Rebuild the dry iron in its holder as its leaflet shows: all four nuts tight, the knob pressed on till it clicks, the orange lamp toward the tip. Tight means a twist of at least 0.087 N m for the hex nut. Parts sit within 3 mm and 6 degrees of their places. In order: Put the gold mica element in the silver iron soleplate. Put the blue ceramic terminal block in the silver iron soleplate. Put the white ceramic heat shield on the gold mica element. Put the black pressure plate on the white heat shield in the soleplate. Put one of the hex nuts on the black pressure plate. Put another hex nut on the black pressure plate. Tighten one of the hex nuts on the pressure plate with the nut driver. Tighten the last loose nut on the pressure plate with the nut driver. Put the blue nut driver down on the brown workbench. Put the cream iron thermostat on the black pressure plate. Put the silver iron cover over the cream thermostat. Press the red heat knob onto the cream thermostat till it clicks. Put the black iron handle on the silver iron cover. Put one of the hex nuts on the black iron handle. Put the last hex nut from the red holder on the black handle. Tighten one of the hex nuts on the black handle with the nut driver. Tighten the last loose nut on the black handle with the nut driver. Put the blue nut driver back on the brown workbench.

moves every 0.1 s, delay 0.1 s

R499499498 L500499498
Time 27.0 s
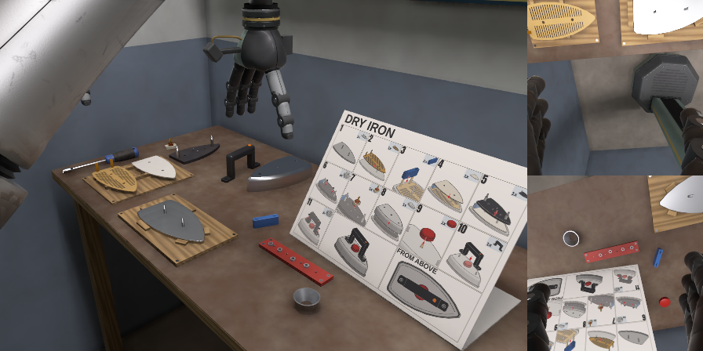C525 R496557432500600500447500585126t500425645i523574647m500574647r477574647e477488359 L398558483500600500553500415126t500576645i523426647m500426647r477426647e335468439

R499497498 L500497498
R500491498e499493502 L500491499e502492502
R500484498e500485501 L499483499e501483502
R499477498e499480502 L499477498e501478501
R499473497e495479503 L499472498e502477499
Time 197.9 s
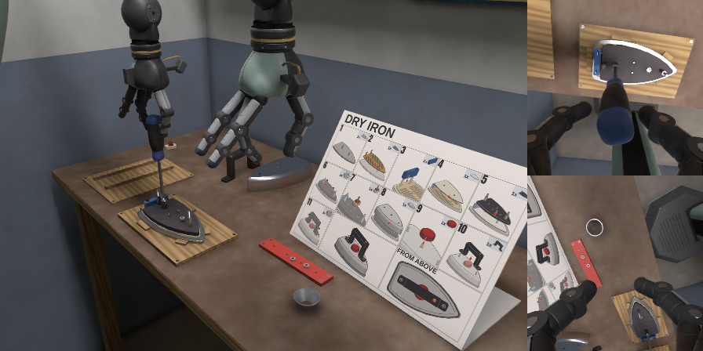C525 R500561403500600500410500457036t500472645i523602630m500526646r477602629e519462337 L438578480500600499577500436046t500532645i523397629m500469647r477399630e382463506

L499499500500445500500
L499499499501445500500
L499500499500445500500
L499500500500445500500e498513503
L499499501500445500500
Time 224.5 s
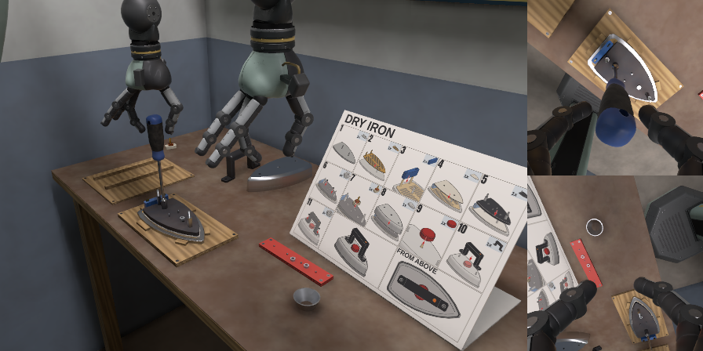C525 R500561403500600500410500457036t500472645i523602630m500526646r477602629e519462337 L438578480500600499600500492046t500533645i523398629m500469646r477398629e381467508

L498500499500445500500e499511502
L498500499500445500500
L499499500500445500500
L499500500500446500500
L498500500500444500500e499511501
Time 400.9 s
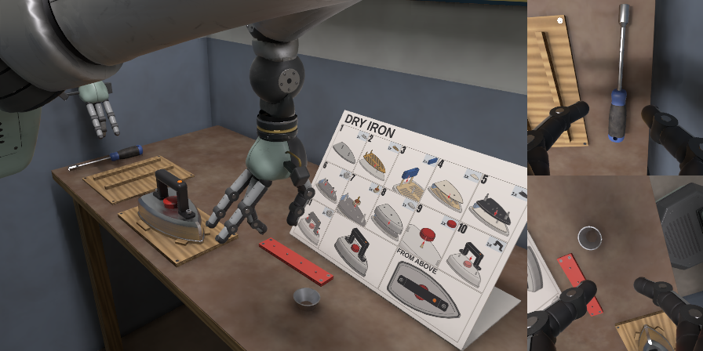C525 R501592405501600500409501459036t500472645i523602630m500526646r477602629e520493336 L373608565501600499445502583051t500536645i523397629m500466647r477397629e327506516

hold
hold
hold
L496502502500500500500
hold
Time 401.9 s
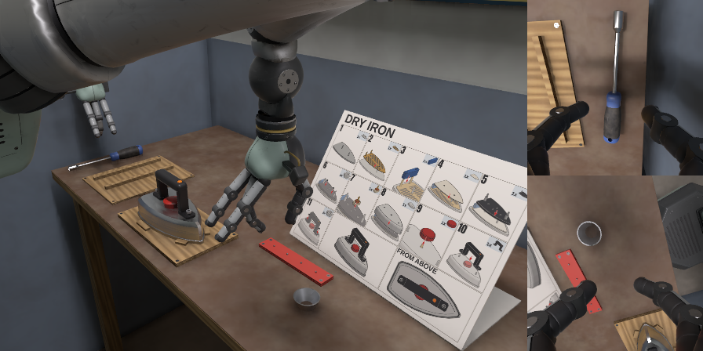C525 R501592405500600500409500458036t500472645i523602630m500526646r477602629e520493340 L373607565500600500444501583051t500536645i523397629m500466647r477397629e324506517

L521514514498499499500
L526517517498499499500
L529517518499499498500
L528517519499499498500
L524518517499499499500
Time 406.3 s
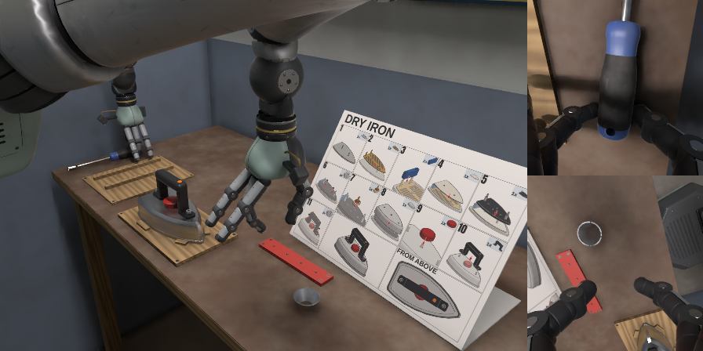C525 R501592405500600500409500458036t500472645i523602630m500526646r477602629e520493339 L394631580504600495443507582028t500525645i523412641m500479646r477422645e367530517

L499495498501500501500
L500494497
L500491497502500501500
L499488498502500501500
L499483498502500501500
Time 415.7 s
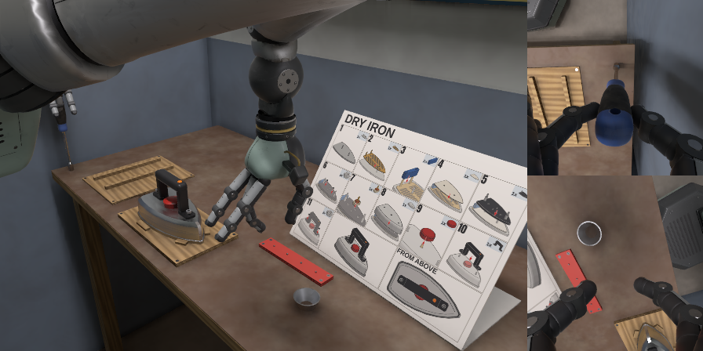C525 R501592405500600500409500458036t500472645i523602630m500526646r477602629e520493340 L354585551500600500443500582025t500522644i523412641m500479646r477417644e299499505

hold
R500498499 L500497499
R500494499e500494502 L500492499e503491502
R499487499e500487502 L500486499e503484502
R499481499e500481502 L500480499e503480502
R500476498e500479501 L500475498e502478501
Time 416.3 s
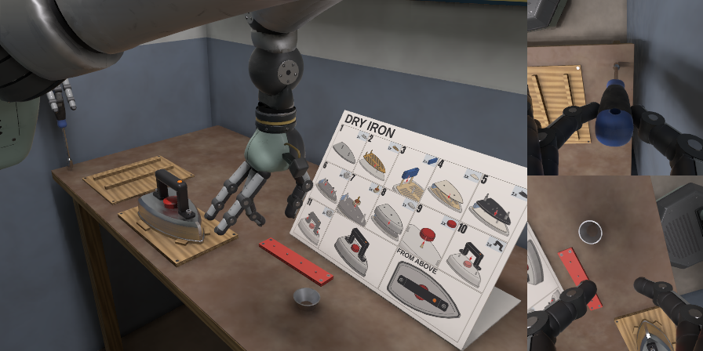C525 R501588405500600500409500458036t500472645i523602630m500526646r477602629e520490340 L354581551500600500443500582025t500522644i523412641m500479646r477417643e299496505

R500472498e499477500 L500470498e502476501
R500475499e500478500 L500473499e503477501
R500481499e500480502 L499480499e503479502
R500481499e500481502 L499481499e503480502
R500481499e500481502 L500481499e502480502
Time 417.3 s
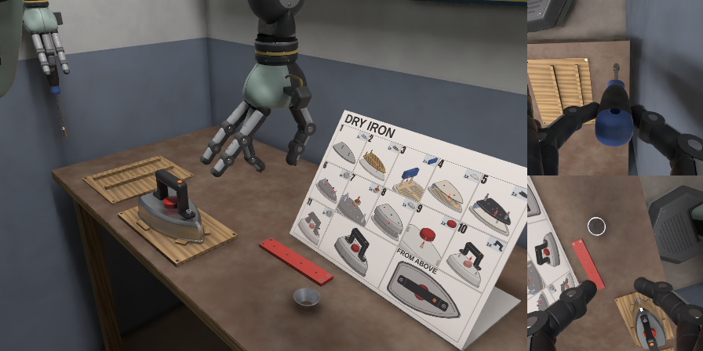C525 R501564405500600500409500458036t500472645i523602630m500526646r477602629e519467339 L354557551500600500443500582025t500522644i523412641m500479646r477417643e299474505

R500479499e500478502 L500478499e503477502
R500479499e500479502 L500478498e503477501
R499482499e501482503 L500481498e502480501
R499489498e501484504 L500488498e503483502
R500495498 L499494499
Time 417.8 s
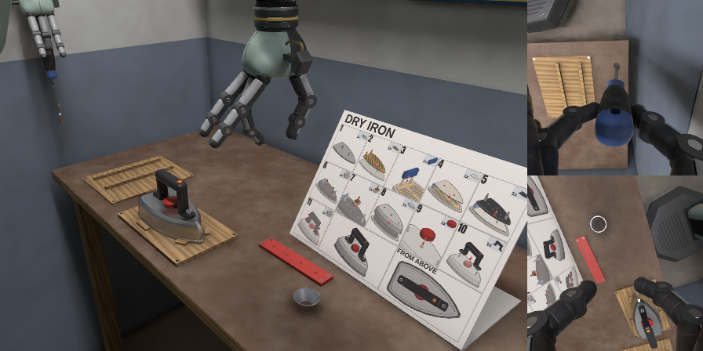C525 R501554405500600500409500458036t500472645i523602630m500526646r477602629e520456339 L354547551500600500443500582025t500522644i523412641m500479646r477417643e299463505

hold
hold
hold
L500498498
L501498497
L508499491500498499500
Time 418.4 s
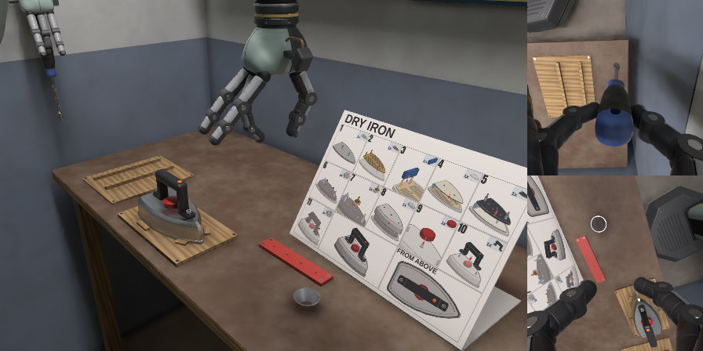C525 R501554405500600500409500458036t500472645i523602630m500526646r477602629e520454339 L354546551500600500443500582025t500522644i523412641m500479646r477417643e299461505

L516499483499496498500
L526499475499494497500
L535498468498492497500
L539498463498491496500
L539498462498490496500e509492505
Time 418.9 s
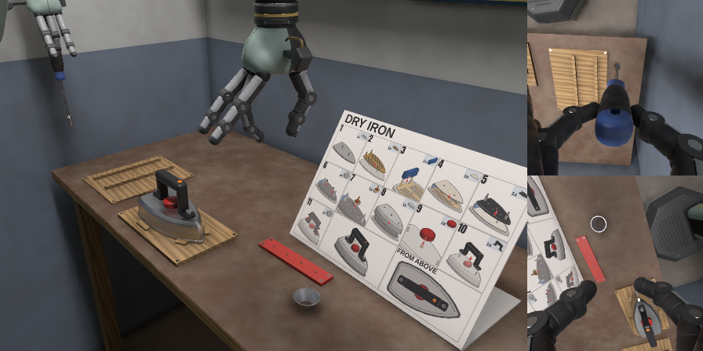C525 R501553405500600500409500458036t500472645i523602630m500526646r477602629e520454339 L364547541504600499436503576025t500522644i523413641m500479646r477417643e301460505

L538499462497490495500e513491506
L538500462497491495500e515491507
L539500462497491495500
L541500462497491496500
L540500463497491496500e525499512
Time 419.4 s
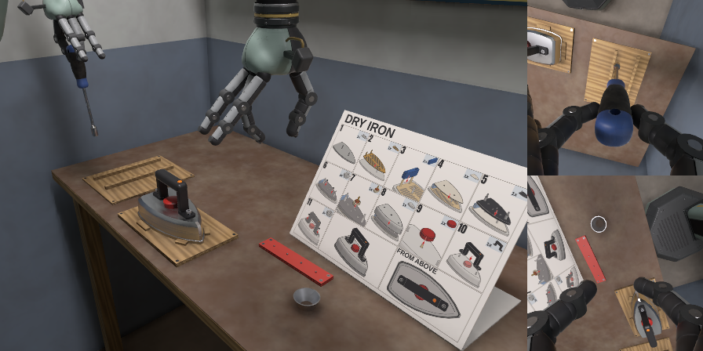C525 R501554405500600500409500458036t500472645i523602630m500526646r477602629e520454340 L386547521512599496423512563025t500522644i523413641m500479646r477417643e308456509

L540499462497491495500
L539499462496490495500
R499499499 L538499463496490496500
L538499464496491496500e536493509
L536502467496492496500e534495508
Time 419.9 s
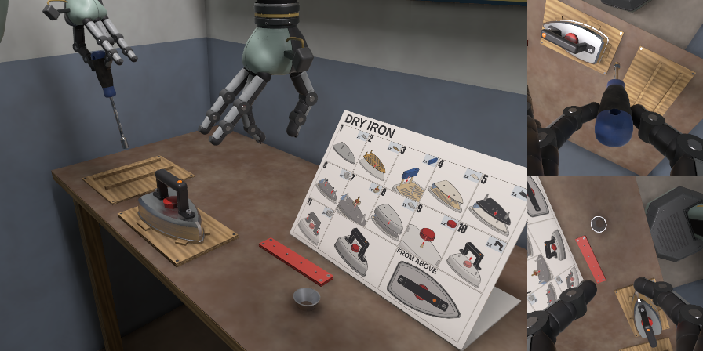C525 R501554405500600500409500458036t500472645i523602630m500526646r477602629e520454340 L408547500519598493414520547025t500522644i523413641m500479646r477417643e324455515

L525513477497494497500e527504507
L511524488499497498500e518513506
L502529496e509516506
L498529499e506517505
L497527500e505515504
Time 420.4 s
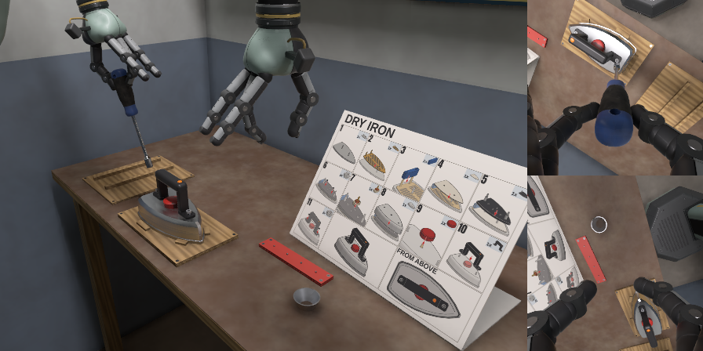C525 R502554405500600500409500458036t500472645i523602630m500526646r477602629e520454340 L420556489524597491411525539025t500522644i523413641m500479646r477417643e338457518

L498521499
L499511498
hold
hold
hold
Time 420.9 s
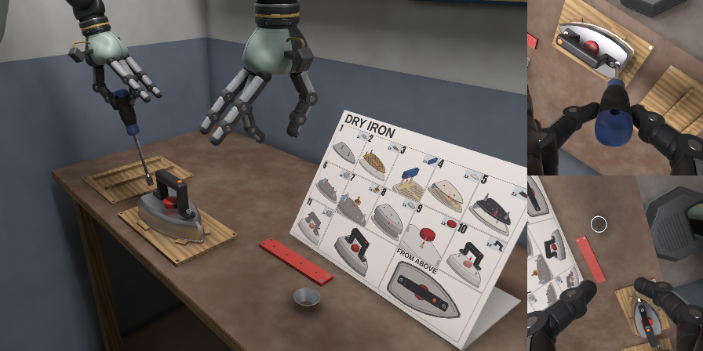C525 R501554405500600500409500458036t500472645i523602630m500526646r477602629e520454340 L419566489524597491411525539025t500522644i523413641m500479646r477417643e340462519

hold
hold
L498499500
L498499501
hold
hold
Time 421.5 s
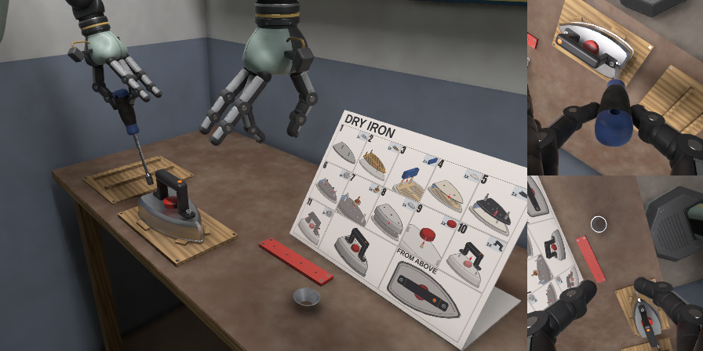C525 R501554405500600500409500458036t500472645i523602630m500526646r477602629e520454340 L419566490524597491411525539025t500522644i523413641m500479646r477417643e339462519

L499499499
hold
L500500498500499499500
L502503497500498499500
L503504496500498499500
L504503497
L504502497
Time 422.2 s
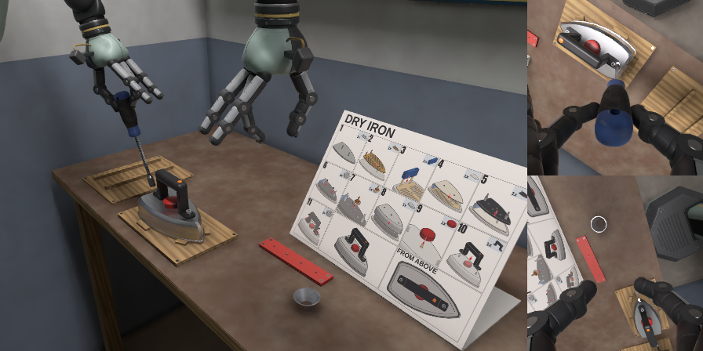C525 R501554405500600500409500458036t500472645i523602630m500526646r477602629e520454340 L420567489525596492411526537025t500522644i523413641m500479646r477417643e340464519

L502502498
hold
L498501500
L499501499499497500500
L501500499498492500500
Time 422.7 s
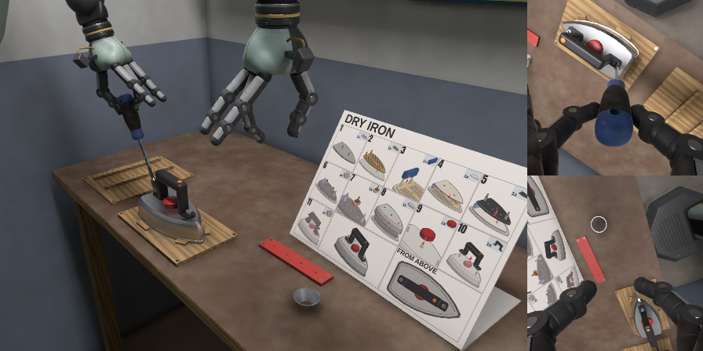C525 R501554405500600500409500458036t500472645i523602630m500526646r477602629e520454340 L421569488525596492411527537025t500522644i523413641m500479646r477417643e342464520

L502499499499497500500
L502499498503512499500
L502499498503511499500
L501499498498493500500e506498499
L500499498497487501500
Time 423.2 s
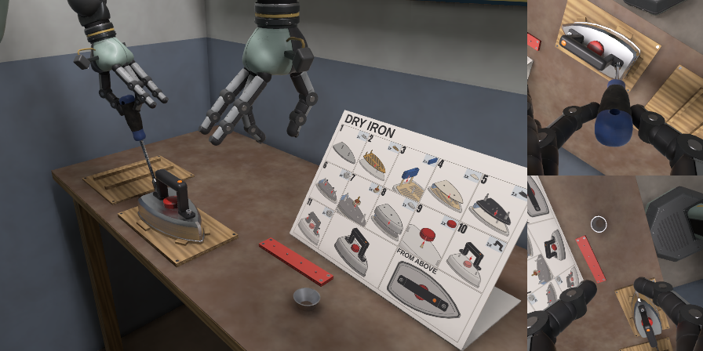C525 R501554405500600500409500458036t500472645i523602630m500526646r477602629e520454340 L423569488525596492413526541025t500522644i523413641m500479646r477417643e343465520

L500499499500499500500
L500499500501507499500
hold
L499499499500501499500
hold
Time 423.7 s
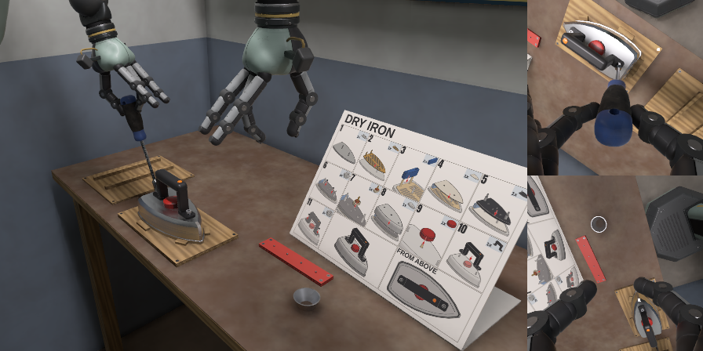C525 R501554405500600500409500458036t500472645i523602630m500526646r477602629e520454339 L423569488525596491411526536025t500522644i523413641m500479646r477417643e344464520

hold
L499499499499494500500
L500499499498490501500
L504499498501504502500
L509498496505518503500
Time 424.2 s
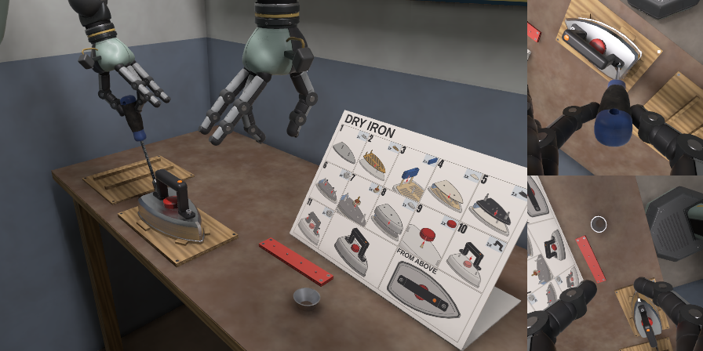C525 R501554405500600500409500458036t500472645i523602630m500526646r477602629e520454339 L423569488525596492408526529025t500522644i523413641m500479646r477417643e344464520

L513497495504506506500
L514497494502489509500
L515498494502491509500
L514499494503502508500e542491491
L512499495503504507500
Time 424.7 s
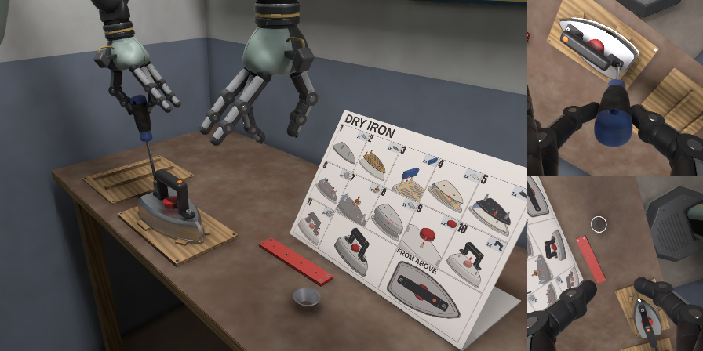C525 R502554405500600500409500458036t500472645i523602630m500526646r477602629e520454340 L430568486512599496407513534025t500522644i523413641m500479646r477417643e363461518

L509499496502502506500
hold
L500499499501500501500
hold
hold
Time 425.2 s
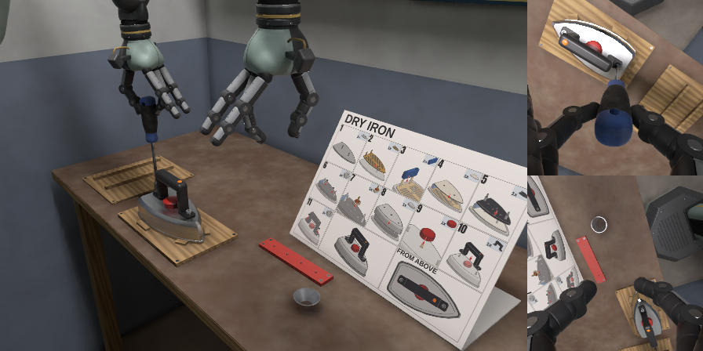C525 R502554405500600500409500458036t500472645i523602630m500526646r477602629e520454340 L434569484503600500407503538025t500522644i523413641m500479646r477417643e375459514

hold
hold
L498499500500522500500
L497499500500545500500
L498499500500552500500e504490496
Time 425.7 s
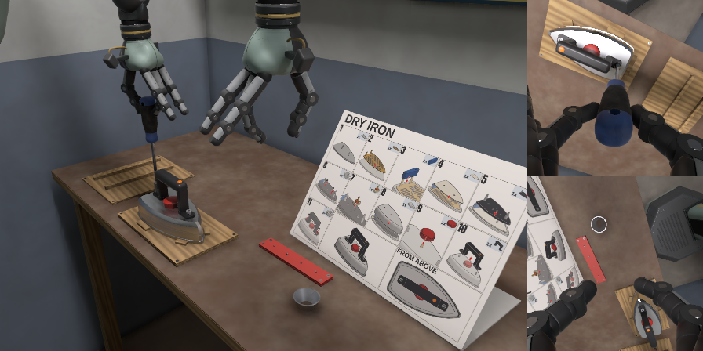C525 R502554405500600500409500458036t500472645i523602630m500526646r477602629e520454339 L434569484503600499418502558025t500522644i523413641m500479646r477417643e376458514

L498499501500553500500
L498499501500553500500e506489495
L499500500500553500500
L499500500500553500500e510489493
L499500501500553500500e504497498
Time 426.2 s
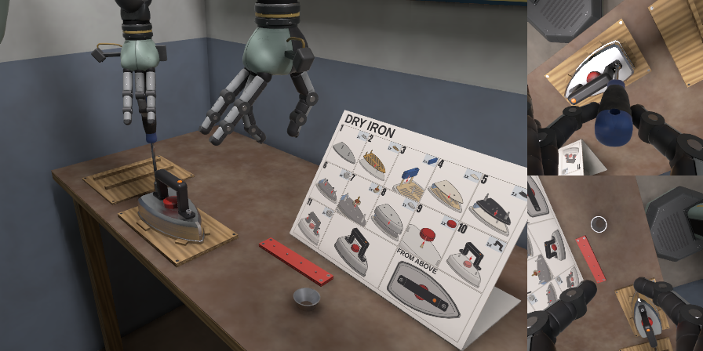C525 R502554405500600500409500458036t500472645i523602630m500526646r477602629e520454339 L433569484500600497504503600025t500522644i523413641m500479646r477417643e378453511

L499499501500553500500
L498499500500553500500
L499499500500553500500e504501499
L499499499500553500500
L499499500500553500500e505501498
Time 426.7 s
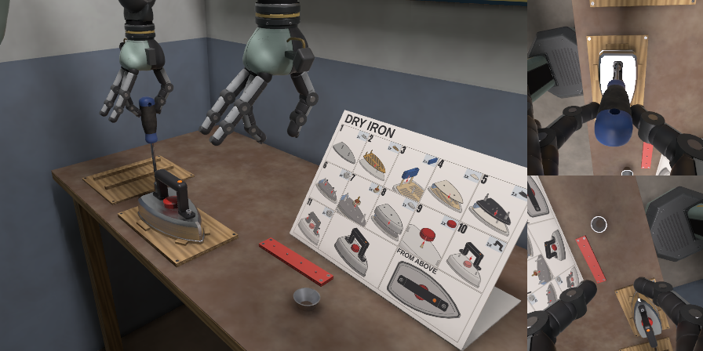C525 R502554405500600500409500458036t500472645i523602630m500526646r477602629e520454339 L434569485498600498587503549025t500522644i523413641m500479646r477417643e381451510

L499499500500553500500e505501498
L500499500500553500500
L499499500500553500500e503500499
L499499499500553500500
L499499499500552500500e502496498
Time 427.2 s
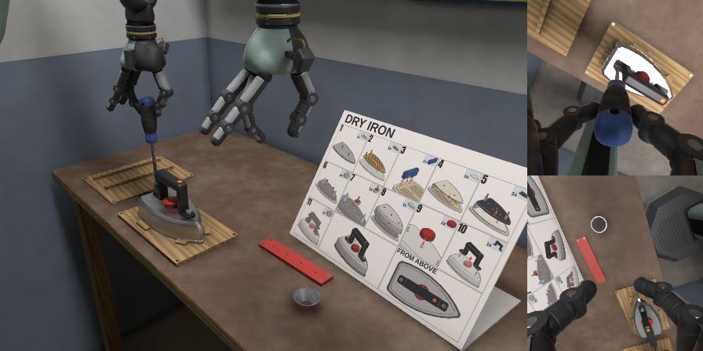C525 R502554405500600500409500458036t500472645i523602630m500526646r477602629e520454339 L434569485497600501588503453025t500522644i523413641m500479646r477417643e383450509

L499499499500553500500e500501500
L499499499500553500500
L499499499500553500500e499504502
L498499499500553500500
L498499499500553500500
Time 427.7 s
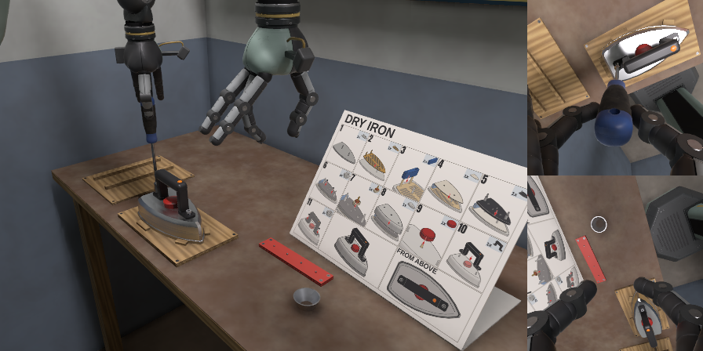C525 R502554405500600500409500458036t500472645i523602630m500526646r477602629e520454339 L435569484499600503508503400025t500522644i523413641m500479646r477417643e383450508

L498499499500549500500
L499499499500530500500
L499499500500511500500
hold
L498499500
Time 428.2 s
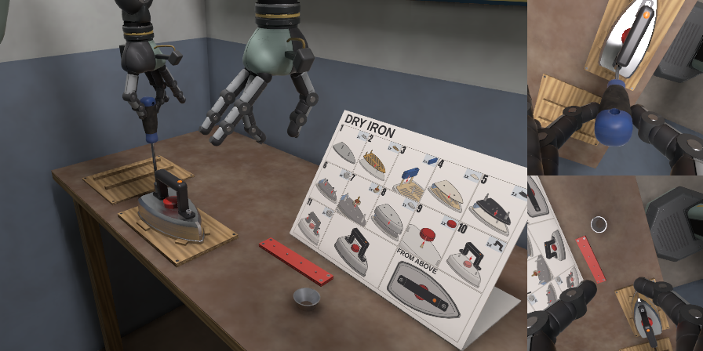C525 R502554405500600500409500458036t500472645i523602630m500526646r477602629e520454339 L435569484500600503452503412025t500522644i523413641m500479646r477417643e384448507

hold
hold
L498499500
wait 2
Lt500481493i500499499m500531486r500496497
Lt500493498i500499500m500511497r500498499
Lt500501500m500500501r500499500
Li500499499m500499500
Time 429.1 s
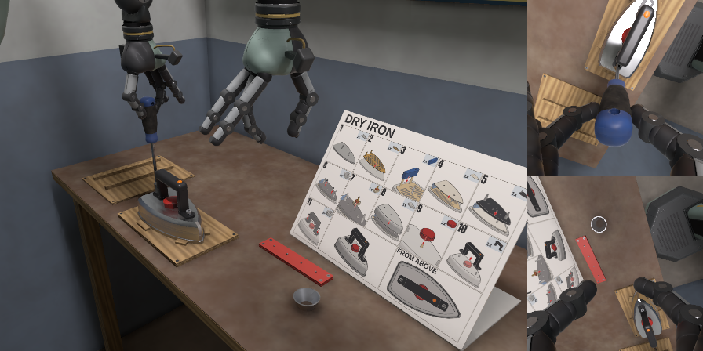C525 R502554405500600500409500458036t500472645i523602630m500526646r477602629e520454339 L434569484500600503452503412027t500522645i523413642m500478647r477417644e383447507

Lt500501500
Li500501501m500500499
Lt500503500i500499499m500498499r500497498
Lt500507500i500493495m500494499r500492495
Lt500510500m500492500r500487491
Lt500507500i500486490m500494500r500487491
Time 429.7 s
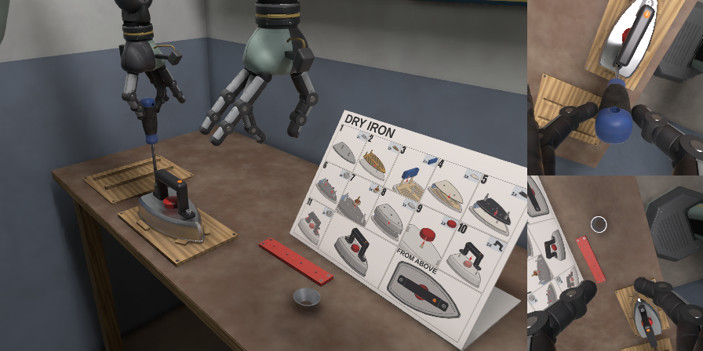C525 R502554405500600500409500458036t500472645i523602630m500526646r477602629e520454339 L434569484500600503452503412034t500526645i523413641m500474646r477414642e383447507

Lt500503500m500497500r500491493
Lt500501500i500492493
L498500500r500495496
L497501500498500500500i500496497
L497502500497496500500
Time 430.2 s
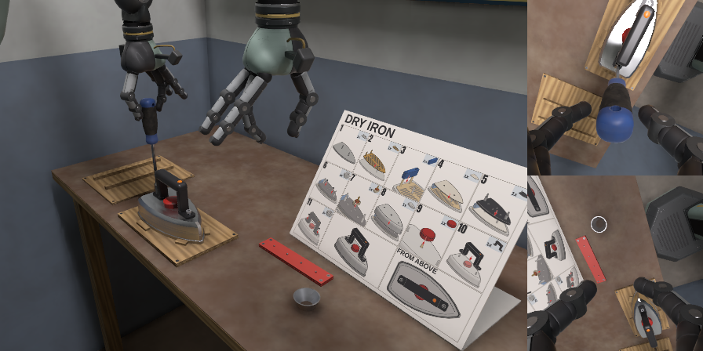C525 R502554405500600500409500458036t500472645i523602630m500526646r477602629e520454339 L434569484500600503452503412046t500532645i523404635m500469646r477400632e383447507

L497502500498477500500r500498498
L498501500499456500500r500498498
L499499500500447500500i500496496
L499498500500445500500r500497497e496510505
L498499500500445500500i500496496
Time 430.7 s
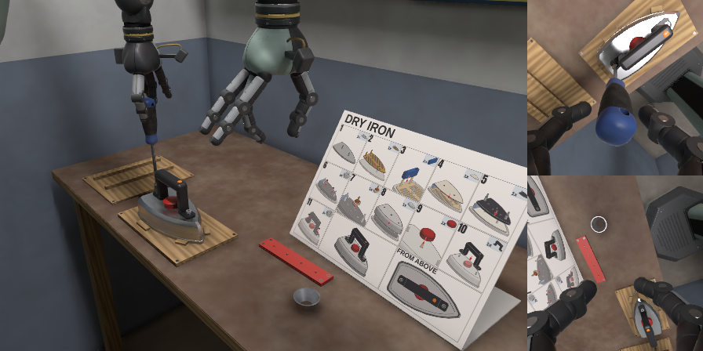C525 R502554405500600500409500458036t500472645i523602630m500526646r477602629e520454339 L434570485500600500505500400046t500532645i523401632m500469646r477400631e380452510

L498499500500445500500i500497498
L498500500500445500500
L498500500500445500500i500496497
L498500500501445500500i500498498e498511503
L499500499501445500500
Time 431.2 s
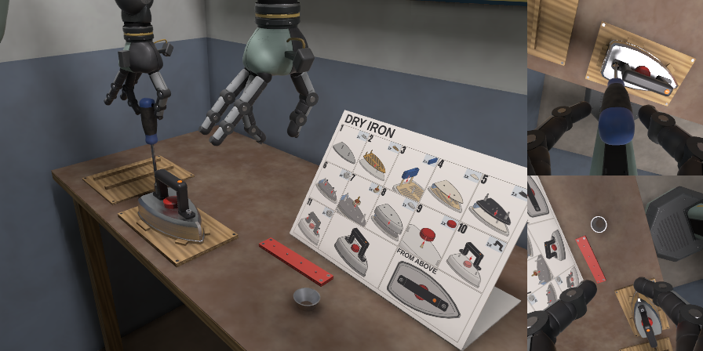C525 R502554405500600500409500458036t500472645i523602630m500526646r477602629e520454340 L434570485500600499589500454046t500532645i523398630m500469646r477399631e377459513

L499499499500445500500
L498500500500445500500i500498498e498509502
L498500500500444500500i500497497
L499499499500444500500
L499499500500445500500
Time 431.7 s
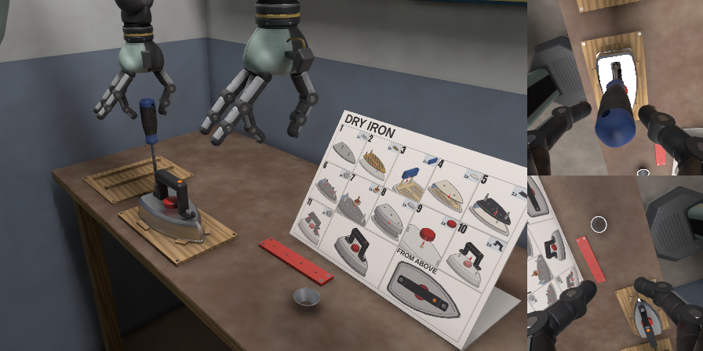C525 R502554405500600500409500458036t500472645i523602630m500526646r477602629e520454339 L434570484500600500584500555046t500532645i523400631m500469646r477399631e376464515

L499499500500445500500e499509501
L499499500500445500500
L499500500500445500500e499502501
L498500500500445500500e500497500
L498499500500444500500
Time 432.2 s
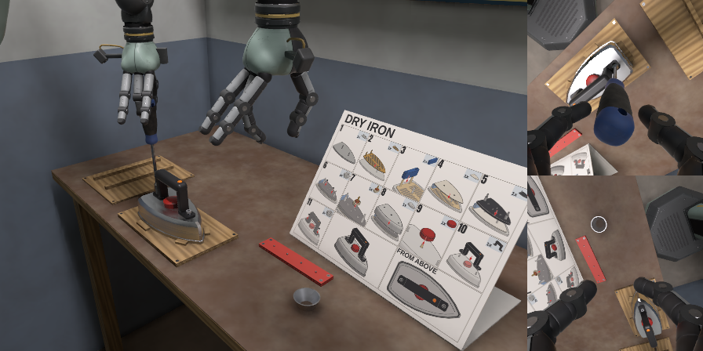C525 R502554405500600500409500458036t500472645i523602630m500526646r477602629e520454339 L434570485500600499495501600046t500532645i523400631m500469646r477399631e374469516

L498499499500445500500e499503501
L498499499500445500500e502496499
L498499499500445500500
L498500500500444500500e500506500
L498500500500444500500e502498499
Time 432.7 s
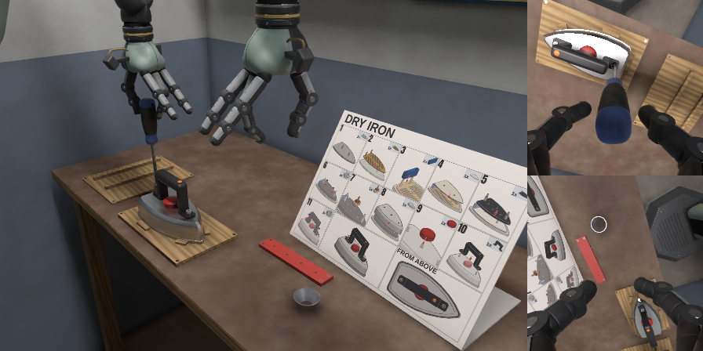C525 R502554405500600500409500458036t500472645i523602630m500526646r477602629e520454339 L434570484500600500411500546046t500532645i523400631m500469646r477399631e374469516

L499499500500445500500e502497499
L499499499500446500500
L498499499500448500500
L499499500500468500500e499504501
L498500500500489500500
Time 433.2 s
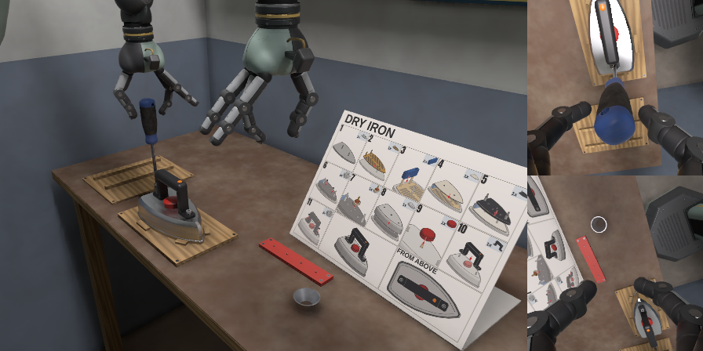C525 R502554405500600500409500458036t500472645i523602630m500526646r477602629e520454339 L434570484500600500415500448046t500532645i523400631m500469646r477399631e374471516

hold
Lt500498500i500498498m500501500r500498498
Lt500495500m500505500
Lt500492500m500508500
Lt500489500m500511500
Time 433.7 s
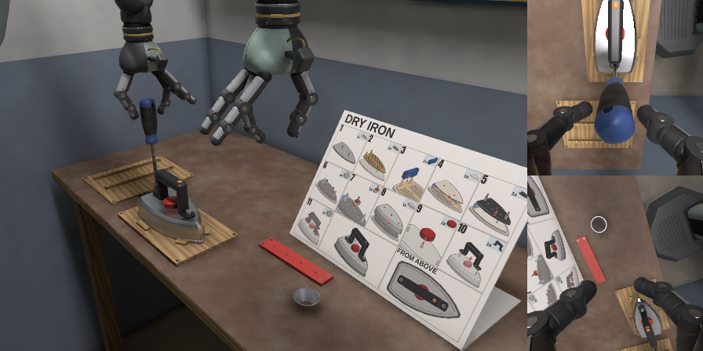C525 R502554405500600500409500458036t500472645i523602630m500526646r477602629e520454339 L434570485500600500420500440041t500530645i523400632m500471646r477400632e374470516

L499499500t500489500i500497497m500511500
Lt500493498i500498498m500510497r500498498
Lt500484494i500501500m500526489r500501501
Lt500475488i500503502m500540478r500504503
Lt500473487i500505504m500541477r500506505
